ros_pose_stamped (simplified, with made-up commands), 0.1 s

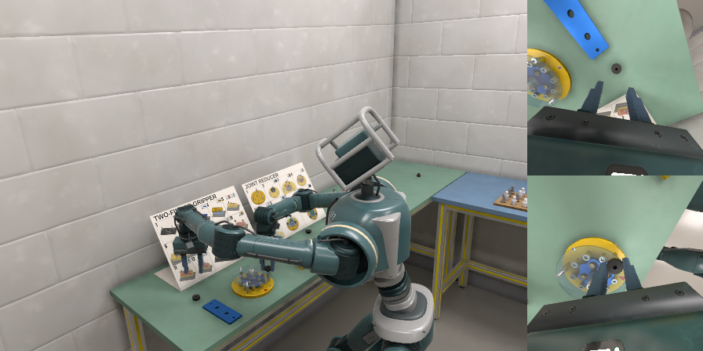R 388 -1 68, 0 -1 -100, -98 -19 0, 27. L 590 177 120, 0 0 -100, 92 39 0, 42. Base. Camera -203 1196 861, 42 -85 -31, -91 -42 -6
right_pose: {position: {x: 0.3881, y: -0.0009, z: 0.0678}, orientation: {x: 0.770, y: -0.638, z: 0.001, w: 0.002}}
right_gripper: {position: 0.0267}
left_pose: {position: {x: 0.5900, y: 0.1771, z: 0.1198}, orientation: {x: -0.551, y: -0.834, z: -0.001, w: 0.001}}
left_gripper: {position: 0.0419}
base: {forward: 0.0000, left: 0.0000, turn_left: 0.000}

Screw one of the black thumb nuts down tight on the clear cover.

right_pose: {position: {x: 0.3877, y: -0.0002, z: 0.0663}, orientation: {x: 0.821, y: -0.571, z: 0.001, w: 0.002}}
right_gripper: {position: 0.0410}
left_pose: {position: {x: 0.5901, y: 0.1772, z: 0.1196}, orientation: {x: -0.551, y: -0.834, z: -0.001, w: 0.001}}
base: {forward: 0.0000, left: -0.0001, turn_left: 0.000}
